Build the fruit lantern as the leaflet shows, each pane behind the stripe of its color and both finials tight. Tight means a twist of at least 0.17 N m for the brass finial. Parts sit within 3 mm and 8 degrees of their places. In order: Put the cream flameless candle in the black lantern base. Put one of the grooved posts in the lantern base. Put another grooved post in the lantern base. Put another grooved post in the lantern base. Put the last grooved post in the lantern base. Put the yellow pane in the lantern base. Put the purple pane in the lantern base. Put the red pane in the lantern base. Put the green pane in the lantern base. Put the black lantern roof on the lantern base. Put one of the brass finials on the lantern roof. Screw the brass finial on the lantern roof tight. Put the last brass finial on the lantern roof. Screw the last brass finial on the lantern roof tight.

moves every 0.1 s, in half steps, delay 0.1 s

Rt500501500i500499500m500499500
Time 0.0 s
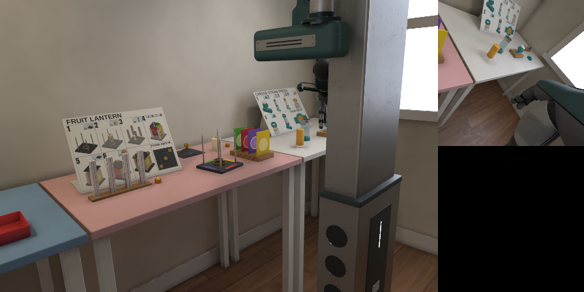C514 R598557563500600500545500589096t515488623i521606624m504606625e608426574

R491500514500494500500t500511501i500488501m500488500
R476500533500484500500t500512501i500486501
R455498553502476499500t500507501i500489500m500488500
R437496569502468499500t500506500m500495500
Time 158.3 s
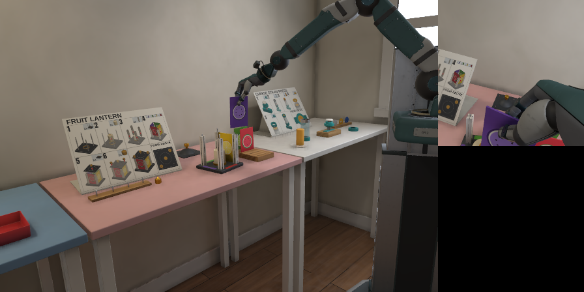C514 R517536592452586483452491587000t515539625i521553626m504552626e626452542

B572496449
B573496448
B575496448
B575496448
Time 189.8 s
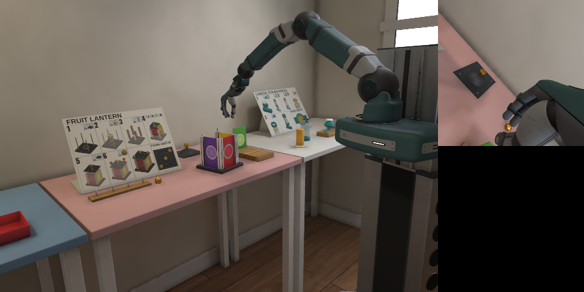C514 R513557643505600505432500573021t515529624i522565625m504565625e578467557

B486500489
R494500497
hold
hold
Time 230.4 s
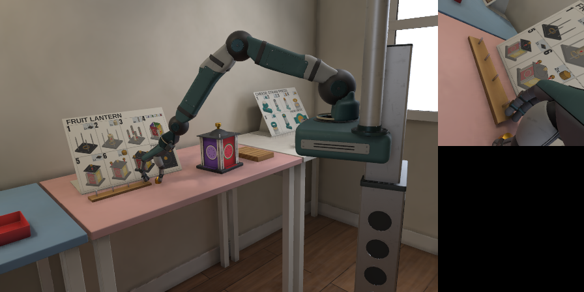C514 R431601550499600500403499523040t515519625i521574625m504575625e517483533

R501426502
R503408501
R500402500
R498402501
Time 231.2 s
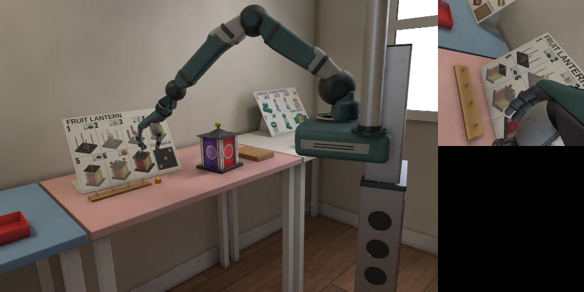C514 R431567550499600500403499523041t515519625i521575626m504575625e530463531

R500424500
R500444500
R498470501
hold
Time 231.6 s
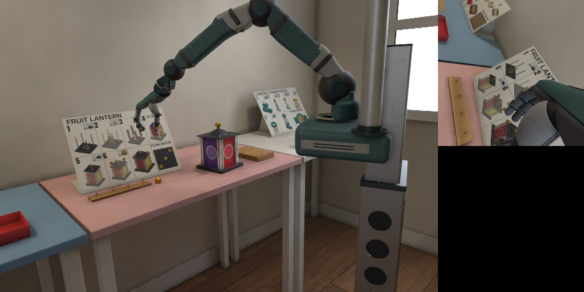C514 R431549550500600500403500523041t515519625i521575626m504575625e536457529

hold
hold
R512520505500502500500
R520542512
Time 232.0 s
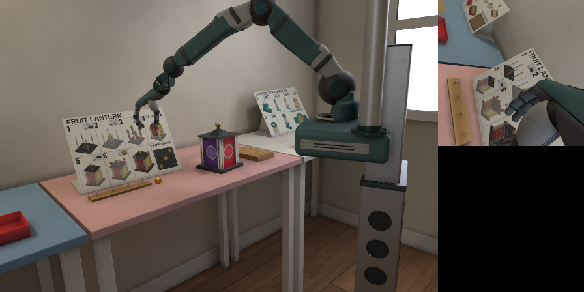C514 R431549550500600500403500523041t515519625i521575626m504575625e536457529

R514566511
R507586505499500498500
R501596502
R500598500500500500500
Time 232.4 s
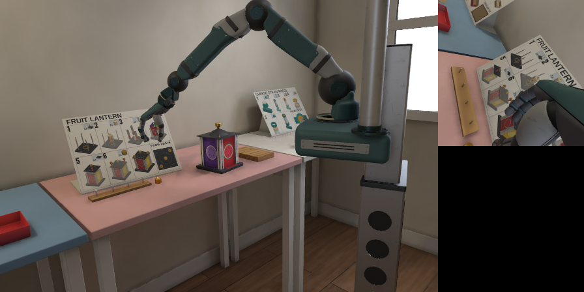C514 R434568552501600500403501524041t515519625i521575626m504575625e531463531

R500598500
R500596500
R500596500
R502592499
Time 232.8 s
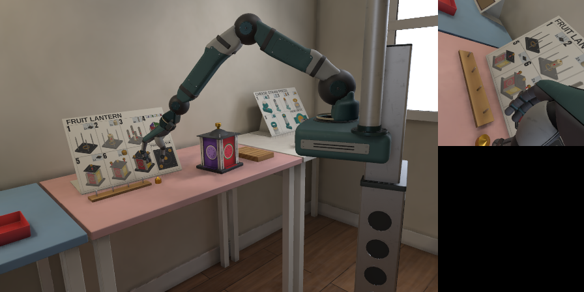C514 R434586552501600500403501524041t515519625i521575626m504575625e525471533

R502576499
R500556500
R500534500
R500518500
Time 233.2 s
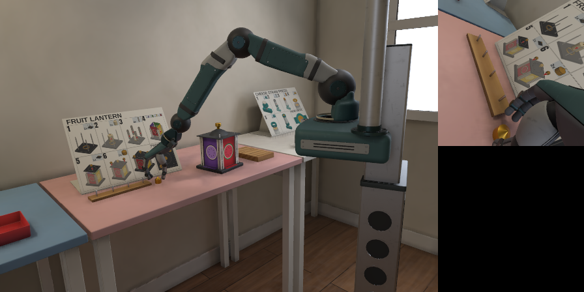C514 R434601552501600500403501524041t515519625i521575626m504575625e519481534

R502512499
R503514501i500501500
hold
hold
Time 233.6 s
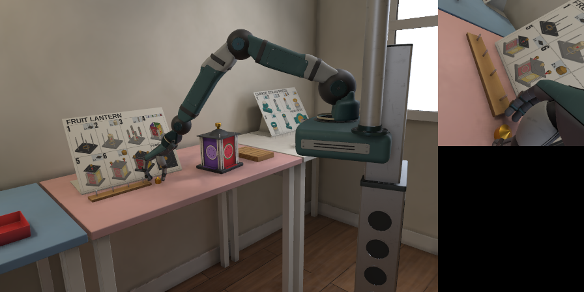C514 R433601552499600500403499524040t515519625i521573625m504575625e518482534

R505514502i500502500
R507516501
R508518503
R508520503
R508520503499500494500i500501501
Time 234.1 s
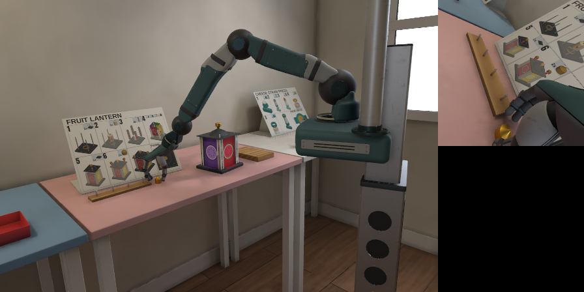C514 R434602552498600500403498524040t515519625i521574625m504575625e518482534

hold
R506520503
hold
Rt500506500i500497501m500496500
hold
Rt500505500i500497501m500496501
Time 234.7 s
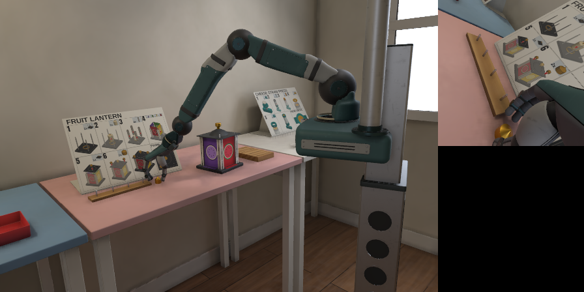C514 R434601552498600500403498524036t515522625i521574625m504573625e518482534

Rt500505500i500496500m500496500
Rt500505500i500495500m500495500
Rt500505500m500494500
Rt500505500m500495500
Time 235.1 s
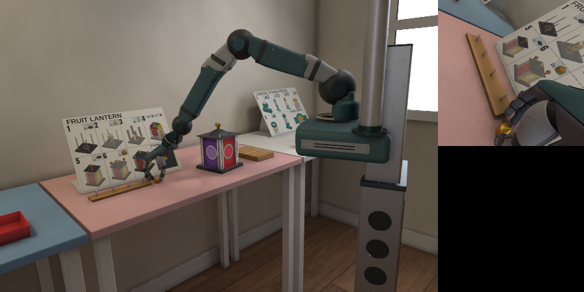C514 R433601552498600500403498524027t515528625i521573625m504567625e518482534

Rt500505500m500495500
Rt500500499i500495500m500499500
Rt500503499i500498500m501498499
Rt500508498i500496500m501497499
Rt501509498i500495499
Rm500497499
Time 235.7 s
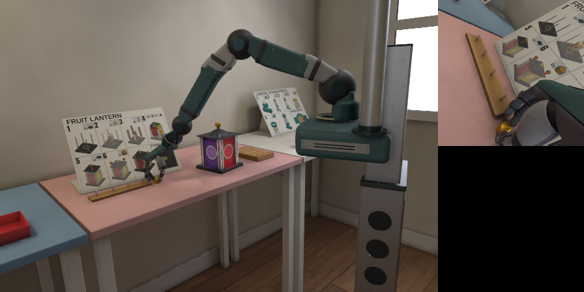C514 R433601552498600500403498525023t515531624i521573625m504565626e518482534

hold
R510518502
R510516502
R510512502
R510502502
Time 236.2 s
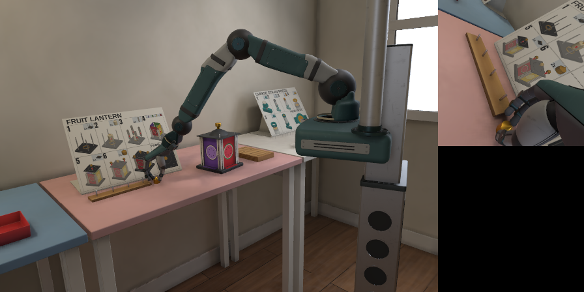C514 R433601552498600500403498524022t516532624i522573625m504566626e518482534

R507470501
R503430501
R501402502t499505499m500494498
R499394503
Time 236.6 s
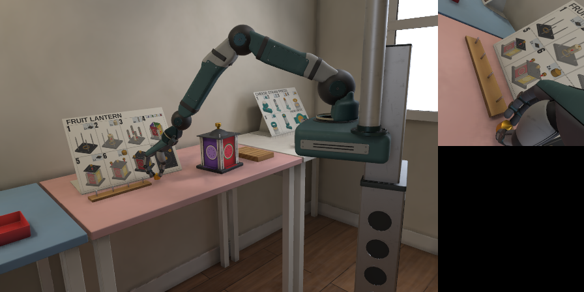C514 R435595552500600500403500524019t517533624i521568624m504567626e521477534

R498394501
R498394501
R498392501t499506498i500499500m501494498
R500396504t500503499i500498500m500498500
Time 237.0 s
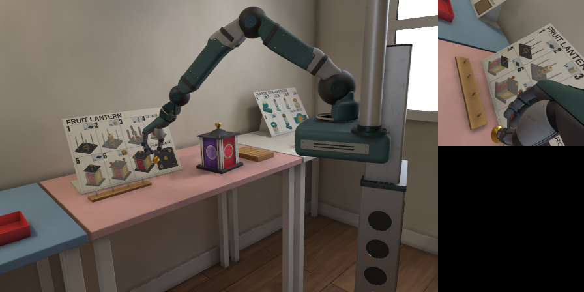C514 R434572552501600500403501524013t516536623i521568624m504562625e529464532

R506402515500504500500t499499501i500499501m500497501
R514414531500506500500t499498502i500498501m500497501
R530446559500510500500t499499502i500497501m500496501
R546478580500516500500t500502501i500495500m500495500
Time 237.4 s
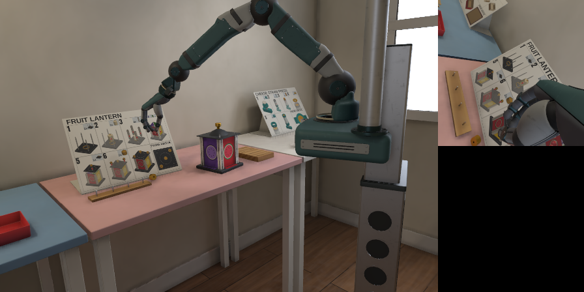C514 R436551555500600500404500526010t515537624i521567625m504558625e538455531

R555496589500518500500t500504500i500495500m500495500
R558502590500518500500t500505500i500494500m500495500
R562502589502518499500t500505500i500495500
R566502588502518499500i500494500
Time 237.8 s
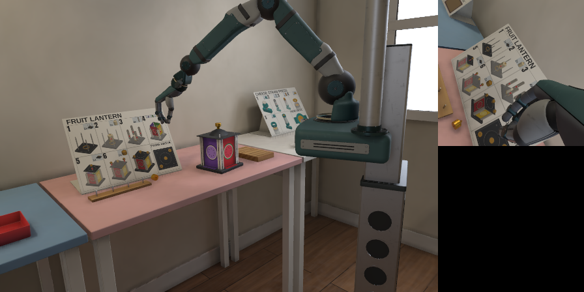C514 R446549572500600500408500538002t515540625i521561626m504553626e545452536

R568502584503518501500i500494500
R570502579501518502500i500494500
R560502564500516500500t500502499i500498499m500498499
R543500548502510499500t500506498i499497498m500497499
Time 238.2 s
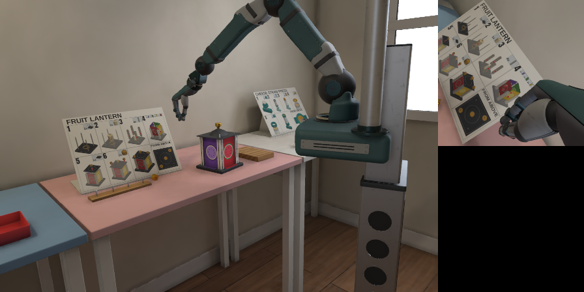C514 R462549591499600501414499552000t515542625i521554626m504551626e552448541

R524500528502504499500t501508497i499496498m500497498
Rt501509497i499495498
Ri500495498
hold
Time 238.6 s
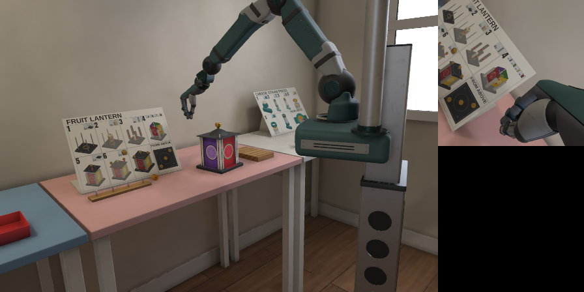C514 R466549596499600501416499554000t515544624i521554625m504550625e554448542

R497500499
R482502487500496500500
R461502473500492500500
R442502458499490498500
R432502447497486499500
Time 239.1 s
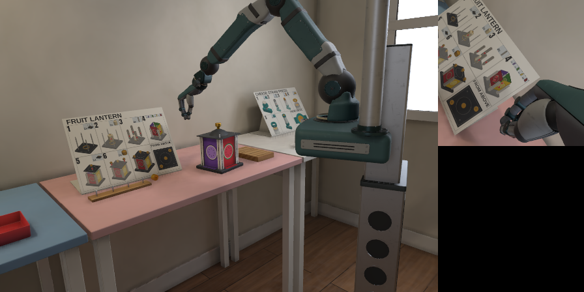C514 R461549592500600501414499551000t515544624i521554625m504550625e550450541

R427500441500486500500
R427500437500486500500
R429502433498486501500
R430502430498486501500
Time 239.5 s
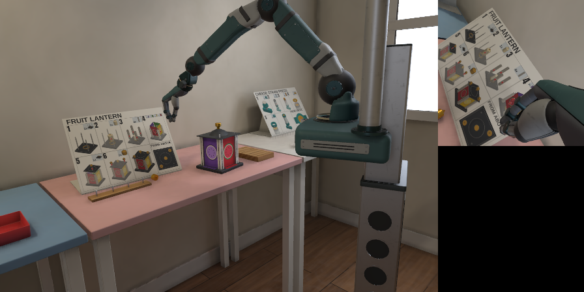C514 R447549582500600500410500543000t515544624i521554625m504550625e544453539

R434502429500484500500
R438500428500486500500
R451500440500488500500
R465498455500492500500
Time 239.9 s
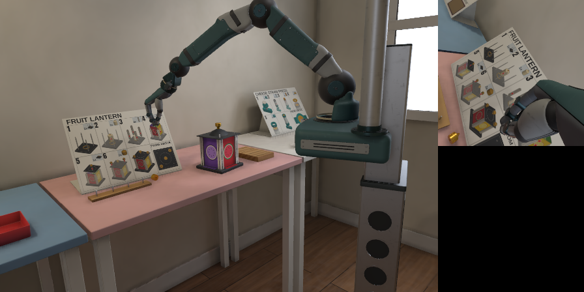C514 R433550567501600500405501533000t515544624i521554625m504550625e536458535

R483500475
hold
hold
R501500497500500500500
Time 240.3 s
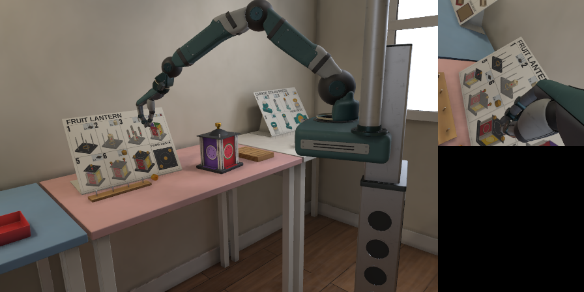C514 R429550561501600499404501529000t515544624i521554625m504550625e534460534

hold
hold
R501522502t501504498i499497499m500500499
R501548502t500492500i500507500m500508500
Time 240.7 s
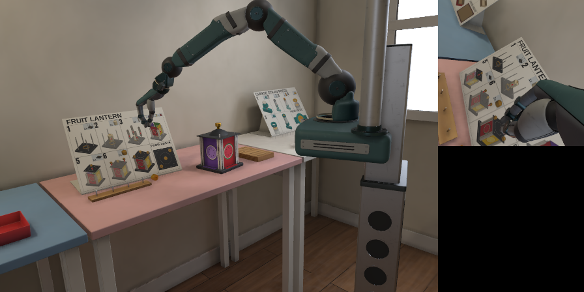C514 R429550561501600499404501529000t515544624i521554625m504550625e534460534

R500576500t500480501i500519501m500519501
R500590500t501481501i500515500m500516500
R500596500t500482500i500513500m500516500
R500596500
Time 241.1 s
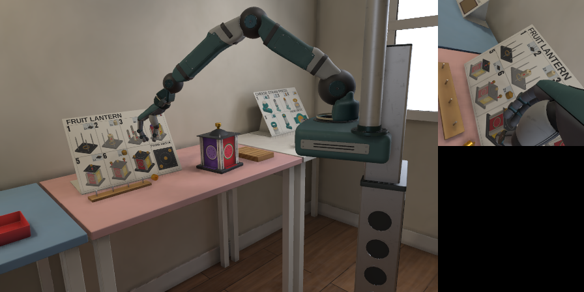C514 R429567561501600499404501529026t516527625i521569625m504567625e529466535

R502596499i500504500
R502594499501500502500
R502592499
R502590499
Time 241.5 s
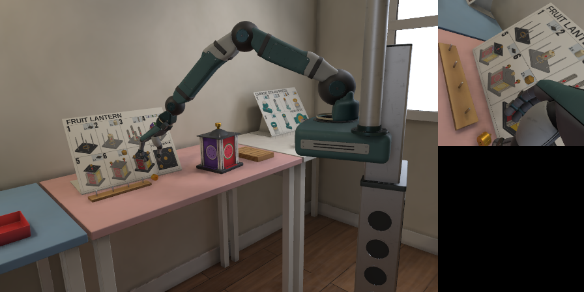C514 R429590561501600499404501529040t515520624i521574625m504574625e521479537

R502574499
R502554499
R500532500
R500518500
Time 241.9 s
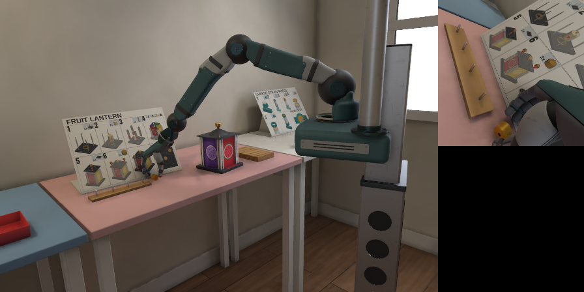C514 R429602560500600500404500529039t515519624i521574625m504573625e517487538

R499512503
R501510502m500502501
hold
R500504500
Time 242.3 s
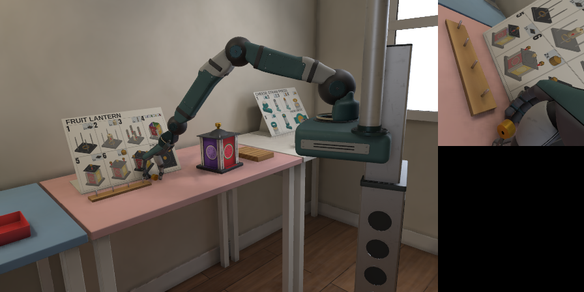C514 R429603561500600500404500529039t515519624i521574625m504573625e517488539

Rm500502501
Rm500503501
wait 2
R501500502
R499498503
hold
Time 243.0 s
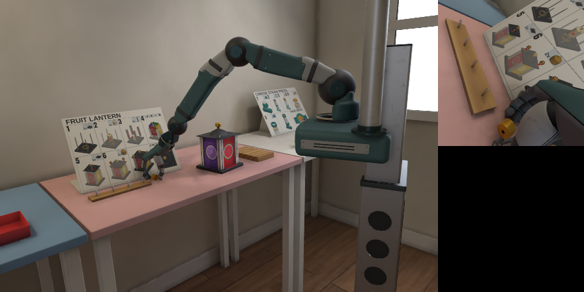C514 R429603561500600500404500529040t515519624i521574625m504575626e517488539

Rm499502500
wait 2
Rt500505500i500495500m500495499
hold
Ri500495500m500494500
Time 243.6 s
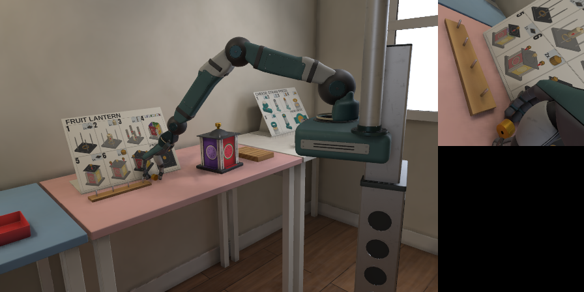C514 R429603561500600500404500529036t515522624i521572625m504573625e517488539

Rt500504500i500495500m500495500
Ri500495500m500495500
Rt500504500i500495500m500495500
Rt500504500i500495500m500495500
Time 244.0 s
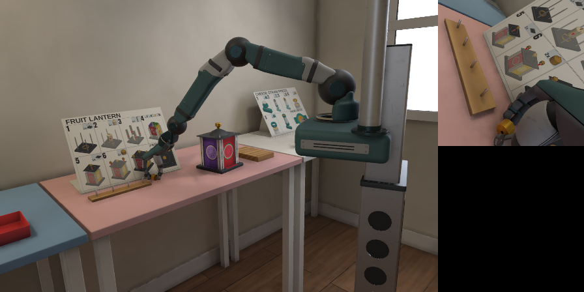C514 R429603561500600500404500529025t515526624i521565625m504567625e517488539

Rt500504500i500495500m500495500
Rt500499500i500495500m500499500
Rt500502499i500499499m500499499
Rt500506499i500497499m500498499
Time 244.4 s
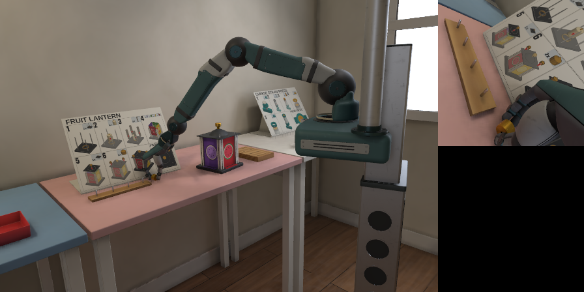C514 R429603561500600500404500529021t515527625i521561626m504564626e517488539

Rt500508498i500498499
Rt500506499
Rt501506499i500497499
Rm501497499
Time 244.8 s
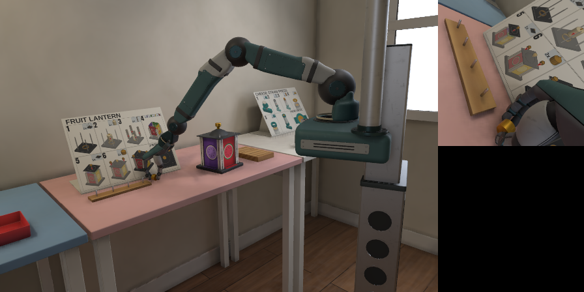C514 R429603561500600500404500529019t515529624i521561625m504564625e517488539

hold
hold
hold
R502498499
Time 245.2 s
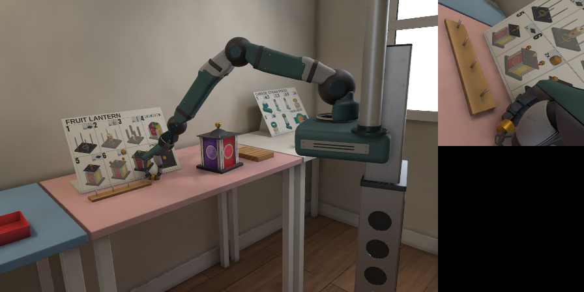C514 R429603561500600500404500529018t515529624i522561625m504563625e517488539

R502494499
R500484500
R500458500
R500430500
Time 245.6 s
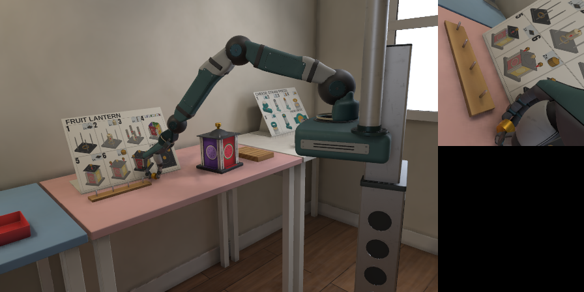C514 R429599561500600500404500529018t515529624i522561625m504563625e518485538

R498408501
R499400503
R499398503t501507498i499496499
R498398501i499495499
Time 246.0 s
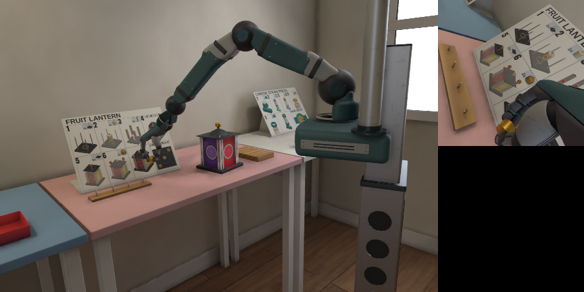C514 R429582561500600500404500529018t515529624i522561625m504563625e522476537

R497398499t501508498
R500398500
R508404512500502500500
R520414526500504500500
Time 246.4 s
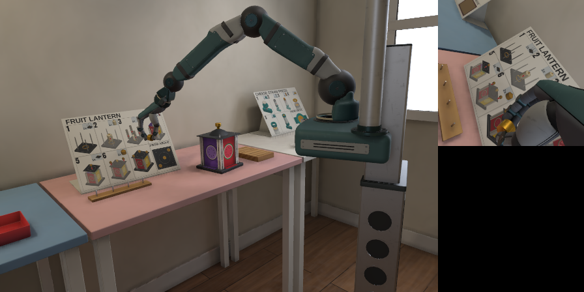C514 R429558562500600500404500529018t515529624i521561626m504563625e532463535

R540446547499508498500
R559476566499512498500
R570494574500516500500
R572500573500516500500
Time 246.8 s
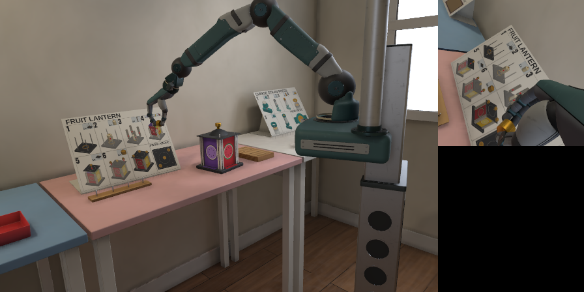C514 R440550574500600500407500538018t515529624i521561626m504563625e540456537

R575502571502516499500
R577502570501516497500
R580500567501516497500
R580500562502516499500
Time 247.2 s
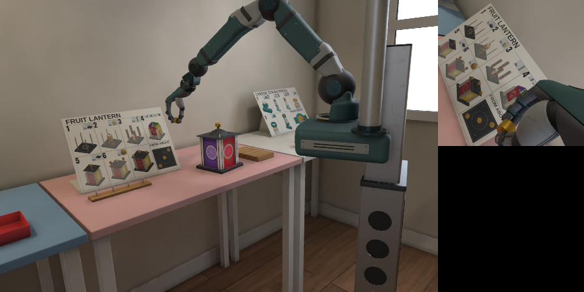C514 R457551588501600500412501548017t515529624i521561626m504563625e548451541

R569500550502514499500
R551502537499510498500
R527502522
hold
